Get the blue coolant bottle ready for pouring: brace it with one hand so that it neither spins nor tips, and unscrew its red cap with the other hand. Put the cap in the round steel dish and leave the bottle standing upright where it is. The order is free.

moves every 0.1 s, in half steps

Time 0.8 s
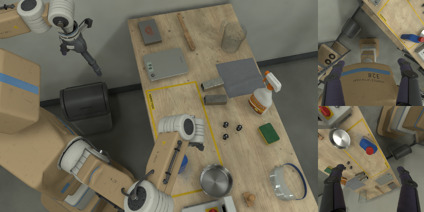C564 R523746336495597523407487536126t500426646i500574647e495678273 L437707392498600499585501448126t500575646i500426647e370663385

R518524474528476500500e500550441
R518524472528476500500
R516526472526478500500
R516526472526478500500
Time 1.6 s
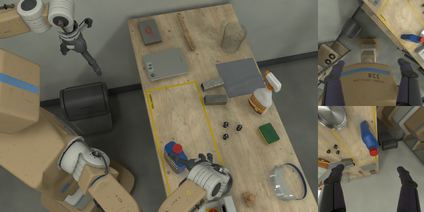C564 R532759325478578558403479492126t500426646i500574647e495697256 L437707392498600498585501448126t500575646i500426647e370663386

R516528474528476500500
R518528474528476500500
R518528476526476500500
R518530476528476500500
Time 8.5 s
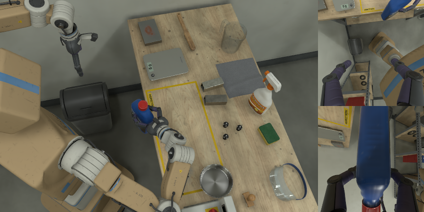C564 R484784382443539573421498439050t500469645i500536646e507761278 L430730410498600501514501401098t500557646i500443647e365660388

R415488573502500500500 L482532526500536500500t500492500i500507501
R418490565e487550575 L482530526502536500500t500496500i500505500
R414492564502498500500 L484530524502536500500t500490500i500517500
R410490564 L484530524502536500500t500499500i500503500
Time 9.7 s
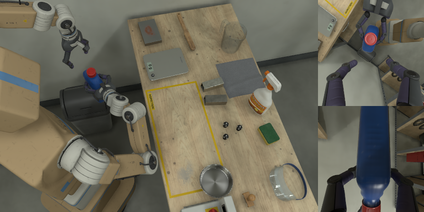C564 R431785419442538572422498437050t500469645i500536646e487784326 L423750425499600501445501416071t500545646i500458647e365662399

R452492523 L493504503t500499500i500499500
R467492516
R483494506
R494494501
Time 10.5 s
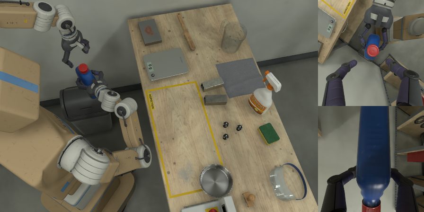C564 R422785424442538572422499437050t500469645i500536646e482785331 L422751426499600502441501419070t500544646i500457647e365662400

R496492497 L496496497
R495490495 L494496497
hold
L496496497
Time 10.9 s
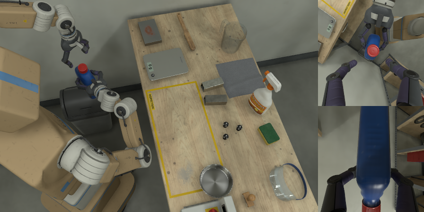C564 R421784424442538572422499437050t500469645i500536646e482785331 L422751426499600502441501419070t500544646i500457647e365662400

hold
hold
L504512486504500503500e514508504
L510528475509500505500e529516498
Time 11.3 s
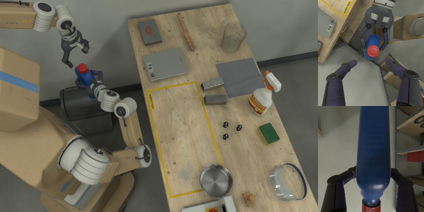C564 R421784424442538572422499437050t500469645i500536646e482785331 L422752425498600503441501419070t500544646i500457647e365662400

L510540473511500508500e535520495
L507544477509500507500e536522499
L502538486505500505500e527520508
R498494500 L499526496e516516512
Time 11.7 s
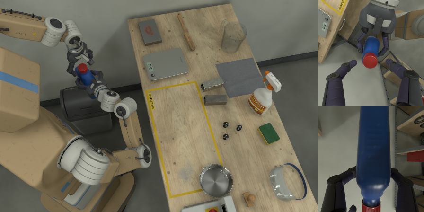C564 R421784423442538572422499437050t500469645i500536646e482785331 L425761421493599509441503419070t500544646i500457647e372666400

L496514499e509510509
Le503504507
hold
Lt500495500i500505500
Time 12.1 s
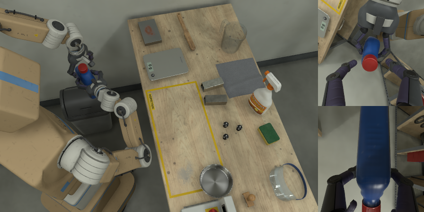C564 R421784424442538572422499437050t500469645i500536646e482785331 L424763421493599509441503419070t500544646i500457647e372667401

hold
Lt500495500
Lt500495500i500505500
Lt500495500i500505500
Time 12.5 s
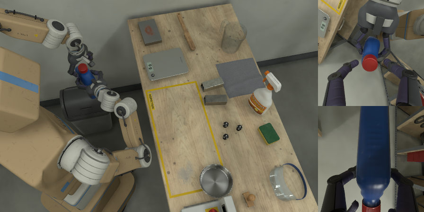C564 R421784424442538572422499437050t500469645i500536646e482785331 L424763421493599509441503419060t500538646i500462647e372667401

Lt500495500i500505500
Lt500495500i500505500
Lt500495500i500505500
Lt500495500i500505500
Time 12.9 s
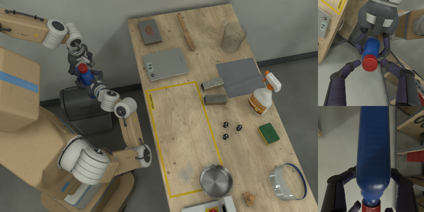C564 R421784424442538572422499437050t500469645i500536646e482785331 L424763421493599509441503419049t500533646i500467647e372667401

Lt500494500i500506500
Lt500494500i500506500
Lt500494500i500506500
L496498497t500494500i500500499
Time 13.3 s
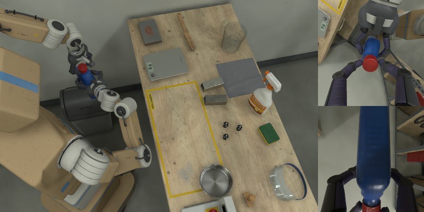C564 R421784424442538572422499437050t500469645i500536646e482785331 L425763421493599509441503419036t500525646i500473647e372667401

R498494498 Lt500494500
Lt500487495i500521493
Lt500476489i500541482
Lt500467481i500553468
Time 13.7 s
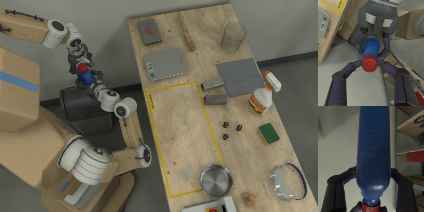C564 R421784424442538572422499437050t500469645i500536646e482785331 L424763421493599509441503419032t500521646i500472646e372667401

Li500551469
hold
L496496499502492498500
L496496499502484498500e500506514
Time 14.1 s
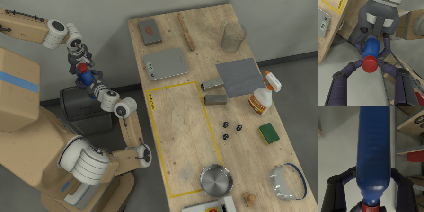C564 R421784424442538572422499437050t500469645i500536646e482785331 L424763421493599509441503419030t500520645i500474646e372667401

L496496497502474498500
L496498499503464496500e502512529
L498498500503448496500e500516540
L496498499503434494500e502520541
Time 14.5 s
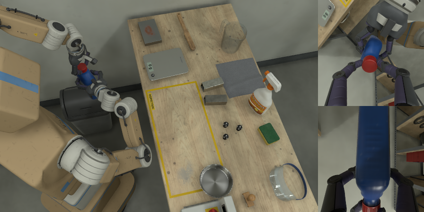C564 R421784424441538571423499437050t500469645i500536646e483785332 L424763421493599509464506407030t500520645i500474646e372669406

L496496497505414493500
L497496495507400493500
L495496495505392493500
L495496495505392491500
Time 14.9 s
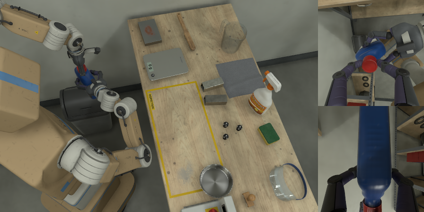C564 R421784423442538572422500437050t500470645i500537647e482785331 L424763422492599508532510406030t500520645i500474646e372672412

Rt500535485i500446474 L496496497507392491500
L496498497507390493500
L497498495505394493500
L497496495505392491500
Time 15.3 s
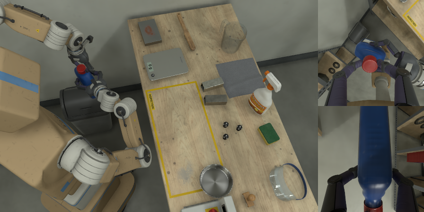C564 R421784423442538572422500437050t500471645i500537647e482785331 L423763422493600507590509457030t500521645i500474646e373675416

L495496495505392491500e504512515
L495496495505392491500
L495496495505394493500
L497496495505394493500e506508503
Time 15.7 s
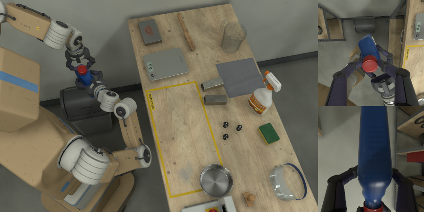C564 R421784423442538572422500437050t500471645i500537647e482785331 L422763422494600506594503534030t500521645i500475646e373678420

L497496495507392491500e503500496
L497496493507392491500e503500496
L499496496505392491500e504504501
L499496496505392491500e504502499
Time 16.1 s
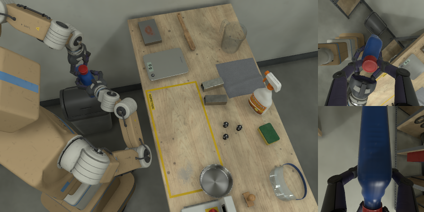C564 R421784423442538572422499437050t500470645i500537647e482785331 L422763421496600507541495591030t500521645i500474646e373678420

L499496496505394491500e502500498
L499496496505392491500e503498494
L501496496503392490500
L501496496503394490500e504504499
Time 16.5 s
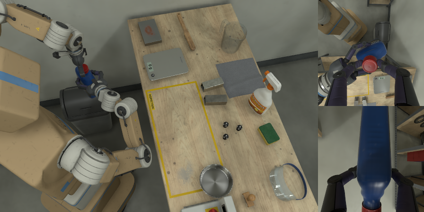C564 R422784424442538572422498437050t500470645i500536646e483785331 L422763420496600509474491596030t500521645i500474646e373678420

L500496498505392491500e502500498
L500496498505392491500e502500498
L500496498506392489500e502500498
L500496498506392489500e502502500
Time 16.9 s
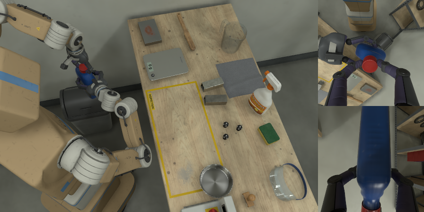C564 R422784424442538572422498438050t500470645i500536646e483785331 L423763420495599509413491549030t500521645i500474646e373678420

L500494498507392491500e502500498
L500494498505402491500
L500486498503438494500e500500498
L498480498
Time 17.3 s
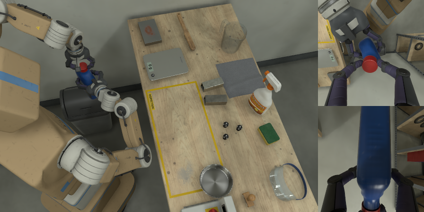C564 R421784424442538572422498438050t500470645i500536646e482785331 L424761420494599510403497474030t500521645i500474646e373678420

hold
hold
hold
L498496500
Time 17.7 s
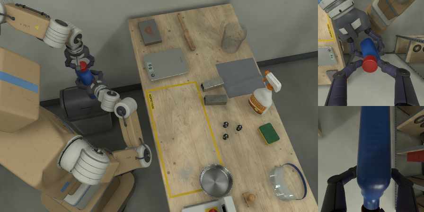C564 R421784424442538572422498437050t500470645i500536646e482785331 L424760420494599509404497473030t500521645i500474646e373677419

L498494500500500498500
L498480500499500496500
R499494496 L496466499495500495500e484484496
R509492491 L496462499491500493500e475482503
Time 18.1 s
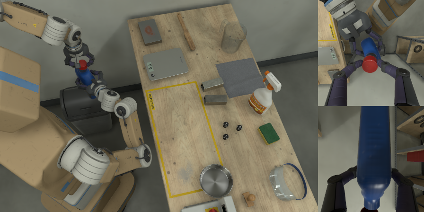C564 R421784424442538572422498437050t500470645i500536646e482785331 L424756420496600508404499473030t500521645i500474646e371675419

R522490485 L496468497489500490500
R539492479 L496480497
R552492473e531494470 L496492499496500497500
R566492463e538490457
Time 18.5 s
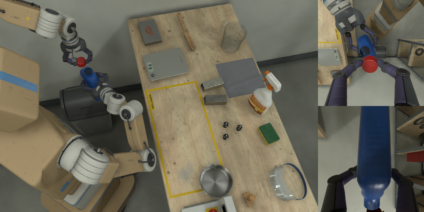C564 R427784421442538572422499438050t500470645i500536646e488784326 L424752420501600503404501473030t500521645i500474646e367673421

R573492454e548482444
R586492452500502500500
R592492449
R593492445 L496498497
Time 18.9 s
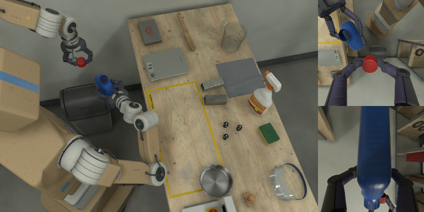C564 R447783410443538572421499438050t500470645i500536646e498779312 L424752420501600502404501473030t500521645i500474646e366673421

R585492443
R587492440 L496502499500506500500
R588492436 L498508500500512500500
R585492431500502500500 L498514500500518500500
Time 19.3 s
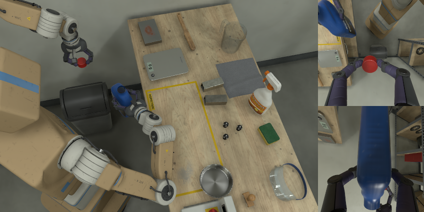C564 R466783397442538572421499438050t500470645i500536646e505771294 L425753420501600502403501477030t500521645i500474646e367674421

R583492429 L498518502500522500500
R581494429e508452430 L496520501500526500500
R580496433 L498522502500528500500
R577496430 L497524504500530500500
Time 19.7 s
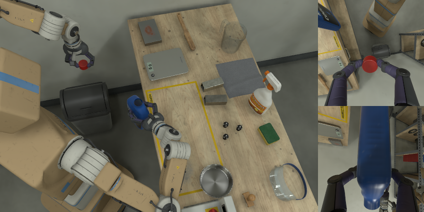C564 R482782384443538573421499439050t500470645i500536646e507760278 L425757420501600502400501493030t500521645i500474646e368676422

R573494426 L497526504500530500500
R572494421 L498524502500530498500
R572494421500502500500 L500524502500532498500
R570492417 L499524504502532500500
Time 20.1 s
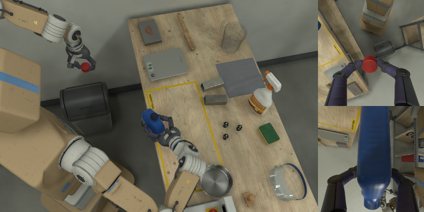C564 R500782367443538573421499439050t500470645i500536646e506751268 L425764421501600502402501518030t500520645i500474646e369678424

R567492415 L500526502502530500500
R567494411 L500526502500530500500
R565498412 L498526502500532498500
R562512420 L499524504500532498500e513508496
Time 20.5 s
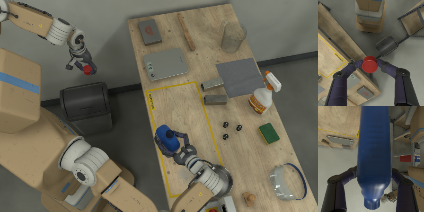C564 R513782351444538574420499440050t500470645i500536646e507742265 L426769421501600502407501537030t500520645i500474646e371680424

R552532431 L499524504500530500500
R537554451498502500500 L500522502500530500500
R520566471 L500524502500530498500
R504560484 L500522502500528498500
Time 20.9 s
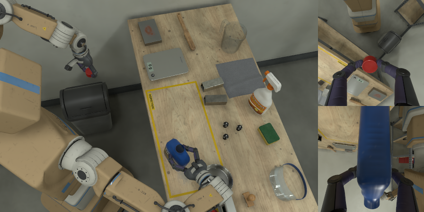C564 R524794339444537574420499440050t500470645i500536646e512733270 L427775422502600502420501560030t500520645i500474646e373682424

R497550490 L500520502500528500500
R495534491 L500518500500524500500
R495522491 L500518500500522500500
R496512499 L498514500500518498500
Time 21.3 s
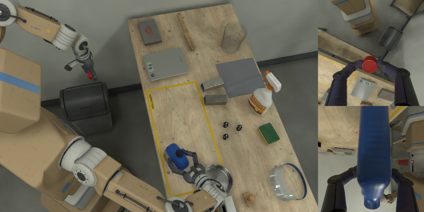C564 R524803337444538574420498440050t500470645i500536646e513732271 L427780422502600501432501573030t500520645i500474646e375684424

R493504507500500498500 L498508502500514498500e511504493
R489502508 L496504501500508500500e511500493
R486502510
R485502506
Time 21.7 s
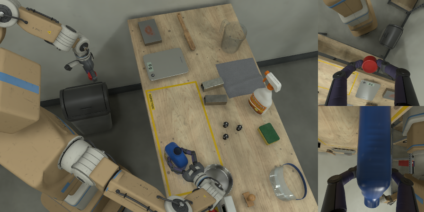C564 R522805340444538574420499440050t500470645i500536646e513734272 L427782423502600501437501578030t500520645i500474646e376684424

hold
hold
hold
hold
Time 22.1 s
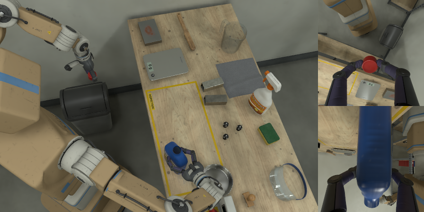C564 R522805340444538574420499440050t500470645i500536646e513734272 L427782423502600501437501578030t500520645i500474646e376684424

hold
R492500499t500524492i500462487
Rt500506499i500490499
Rt500498500i500501500
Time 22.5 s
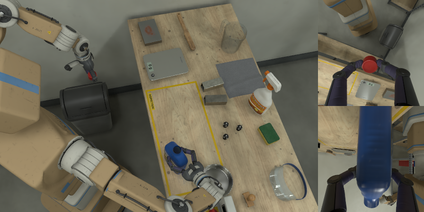C564 R522805340444538574420499440051t500469645i500536647e514734272 L427782423502600501437501578030t500520645i500474646e376684424

Rt500497500i500503500
Rt500492500i500507500
Rt500479500i500519500
Rt500479500i500515500
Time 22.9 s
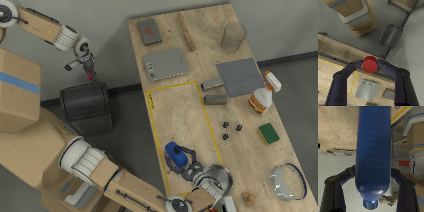C564 R522806340444538574420499440068t500459646i500544647e513735272 L427782423502600501437501578030t500520645i500474646e376684424

Rt500487500i500509500
Rt500498500i500501500
Ri500499500
R495488495
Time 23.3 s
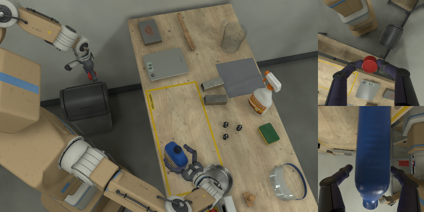C564 R522806340444538574420499440089t500447646i500553647e513735272 L427782423502600501437501578030t500520645i500474646e376684424

R497470493502502502500e501474494
R497448495506502503500
R493430493507500505500
R491422493509500507500
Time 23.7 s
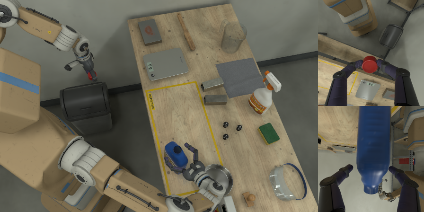C564 R523797340444535575420499440088t500447646i500552647e514727272 L427782423502600501437501578030t500520645i500474646e376684424

R495410491511500508500
R497400490513500508500
R479402495513504508500
R448418509511510508500 Lt500469484
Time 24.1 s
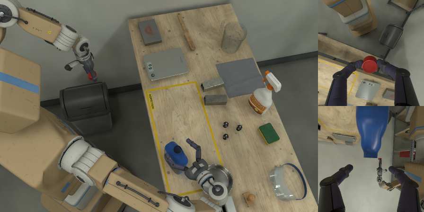C564 R522778338444528578419500441088t500447646i500552647e514720272 L427782423502600501437501578030t500520645i500474646e376684424

R420442525509516507500e495410518
R402474538505520505500
R395498544502520500500
R397508544500520500500
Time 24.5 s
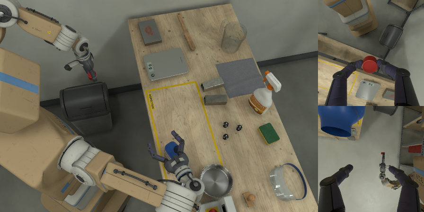C564 R503771346454523586412499453088t500447646i500552647e513701278 L427782423502600501437501578030t500520645i500474646e376684424

R404514549500518500500t500502500i500496500
R409520560498512500500t500506500i500490500
R417526569496504497500t500502500i500497500
R428532577494498497500t500506500i500492500e514558498
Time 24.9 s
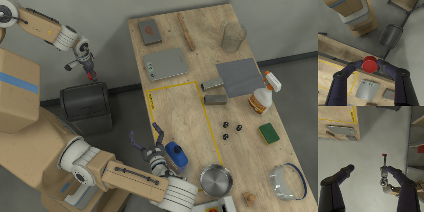C564 R486776359462524590408499461078t500451646i500546647e515704281 L427782423502600501437501578030t500520645i500474646e376684424

R436538582494492497500t500499500i500499500
R442540583494490497500t500503500i500492499
R449532575494490497500t500499500i500499500
R452522570493490495500t500501500i500503500e453678449
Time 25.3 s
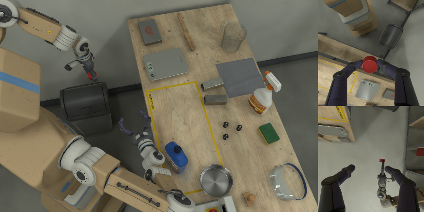C564 R474784374458526587410499457072t500453646i500542646e513731271 L427782423502600501437501578030t500520645i500474646e376684424

R448512569493490495500t500502500i500504500e459666506
R435500575493486495500t500502500e477638559
R426488578493484495500t500501500i500498500 L498498502
R421474572493484495500t500504500i500492500
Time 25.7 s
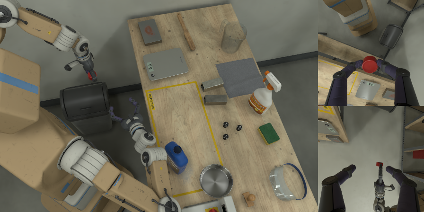C564 R461786391451530582414499449074t500454646i500545647e507761279 L427782423502600501437501578030t500520645i500474646e376684424

R416464567493484495500t500501500i500499500
R414462562493484495500t500505500i500494500
R417470561495486495500t500501500i500502500
R418484567497490495500i500501500
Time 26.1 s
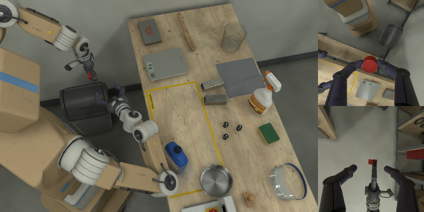C564 R446780403444534576419499441066t500457646i500540647e506771306 L427782423502600501437501578030t500520645i500474646e376684424

R426500568496494497500 L496498499
R437512562498496498500
R452516552
R468514538
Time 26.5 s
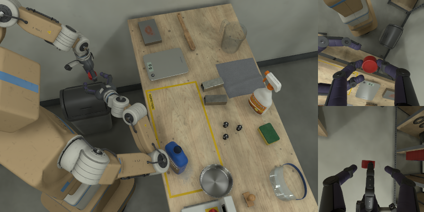C564 R430782418441536572422499437067t500458646i500542647e498777324 L427782423502600501437501578030t500520645i500474646e376684424

R478510525
R488504510
hold
hold
Rt500505500i500495500
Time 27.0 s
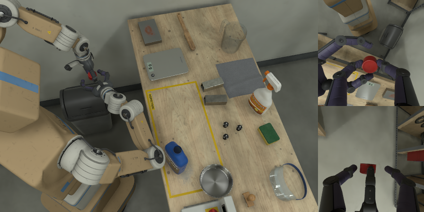C564 R428783422441536572422499437067t500458646i500542647e495778327 L427782423502600501437501578030t500520645i500474646e376684424

hold
Rt500505500i500495500
Rt500505500i500495500
Rt500505500i500495500
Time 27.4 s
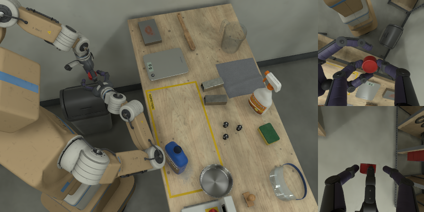C564 R428783422442536573422499438058t500462646i500537647e495778327 L427782423502600501437501578030t500520645i500474646e376684424

Rt500505500i500495500
Rt500505500i500495500
Rt500499500i500495500
Rt500499500i500495500
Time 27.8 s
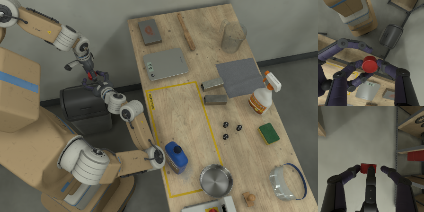C564 R428783422442536573422499438047t500467646i500531647e495778327 L427782423502600501437501578030t500520645i500474646e376684424

Ri500495500
Ri500495500
Ri500495500
Ri500495500
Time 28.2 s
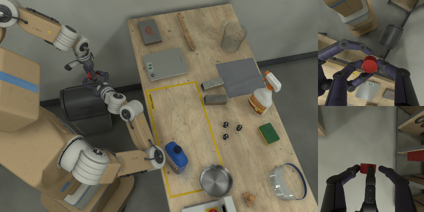C564 R428783422442536573422499438043t500465646i500525647e495778327 L427782423502600501437501578030t500520645i500474646e376684424

Ri500495500
Ri500495500
Ri500495500
Ri500495500
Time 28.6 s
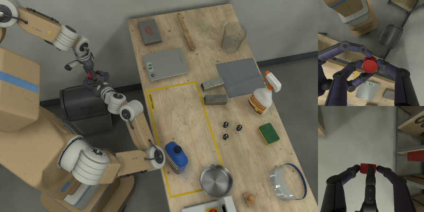C564 R428783422442536573422499438038t500465646i500520647e495778327 L427782423502600501437501578030t500520645i500474646e376684424

Ri500495500
Rt500503500i500496499
Rt500508498i500491496
Rt500513498i500485494
Rt500512497i500485493
Rt500512498i500484494
Lt500479491i500537483
Lt500495499i500510498
Rt500512497 Lt500502500i500499500
Lt500503500i500497500
